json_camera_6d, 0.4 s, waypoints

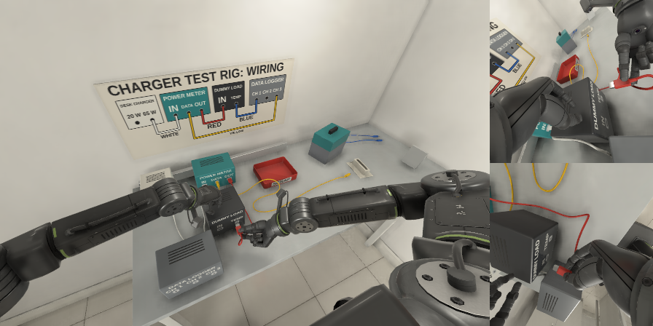R -7 211 591, -98 11 13, 17 69 70, 3, tips 13 34 103, 19 49 105, 4 49 105, -8 36 47, -18 35 43. L -94 147 616, 7 68 73, -64 59 -49, 6, tips 13 -26 105, 13 -52 105, 5 -37 62, -8 -34 55, -18 -33 50. Base. Head -23 43. Camera 665, 0 -73 -68
{"right": {"position": [-0.007, 0.211, 0.591], "rotation": [0.015, -0.712, 0.702, 0.174, 0.693, 0.700], "gripper": 0.003, "thumb": [0.013, 0.034, 0.103], "index": [0.019, 0.049, 0.105], "middle": [0.004, 0.049, 0.105], "ring": [-0.008, 0.036, 0.047], "little": [-0.018, 0.035, 0.043]}, "left": {"position": [-0.094, 0.147, 0.616], "rotation": [0.764, 0.437, -0.475, -0.642, 0.590, -0.489], "gripper": 0.006, "thumb": [0.013, -0.026, 0.105], "index": [0.013, -0.052, 0.105], "middle": [0.005, -0.037, 0.062], "ring": [-0.008, -0.034, 0.055], "little": [-0.018, -0.033, 0.050]}, "base": [0.000, 0.000, 0.000], "head": [-0.401, 0.750]}

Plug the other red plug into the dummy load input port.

{"right": {"position": [-0.052, 0.254, 0.622], "rotation": [-0.021, -0.681, 0.732, 0.040, 0.731, 0.681], "gripper": 0.000, "thumb": [0.015, 0.051, 0.096], "index": [0.018, 0.041, 0.102], "middle": [0.004, 0.040, 0.101], "ring": [-0.008, 0.036, 0.046], "little": [-0.018, 0.034, 0.044]}, "left": {"position": [-0.095, 0.162, 0.630], "rotation": [0.764, 0.438, -0.473, -0.642, 0.592, -0.488], "gripper": 0.006, "thumb": [0.013, -0.027, 0.105], "index": [0.013, -0.053, 0.105], "middle": [0.005, -0.037, 0.062], "ring": [-0.009, -0.034, 0.055], "little": [-0.018, -0.033, 0.050]}, "base": [0.000, 0.000, 0.000], "head": [-0.400, 0.751]}
